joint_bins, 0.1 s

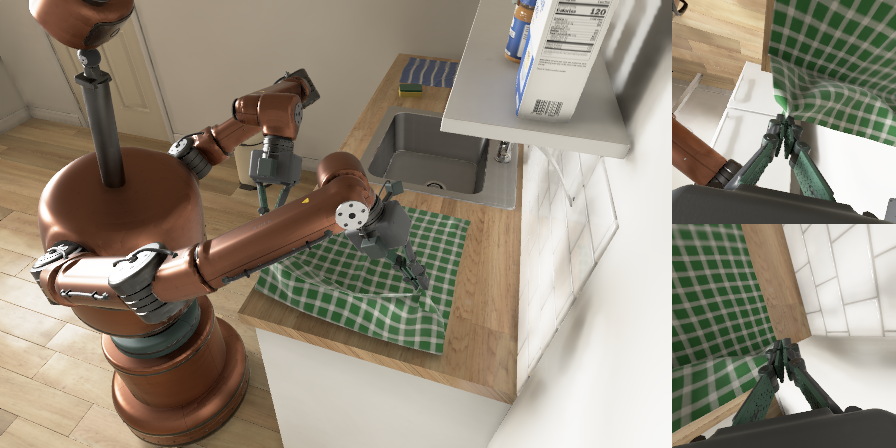R joints 127 42 -77 41 -85 81 -61, 868 -78 1103, 54 12 -83, 84 -4 54, 2. L joints 123 62 -60 113 123 -65 -3, 546 -68 1102, 8 -64 -76, 100 3 8, 3. Torso joints 177. Camera 895 -621 1721, -25 70 -67, 95 33 -1

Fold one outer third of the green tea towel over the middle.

130 119 123 126 123 128 135 0 118 139 132 134 134 132 117 10 128
